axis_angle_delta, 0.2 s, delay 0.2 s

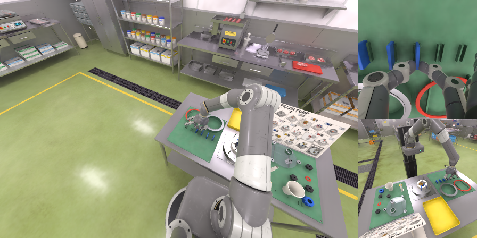R 590 269 41, 1 8 -100, 10 99 8, 1, tips 0 -14 175, 30 110 169, 0 10 178, -30 112 167. Base. Camera 8 188 911, 55 25 -80, 41 -91 0

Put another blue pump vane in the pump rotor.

position: 0.1 -0.1 0.4; gripper: 0.0; thumb: 0.0 0.8 -0.3; index: 0.0 -0.7 0.4; middle: 0.0 -1.4 -0.7; ring: 0.0 -1.3 0.7
base: 0.0 0.0 0.0
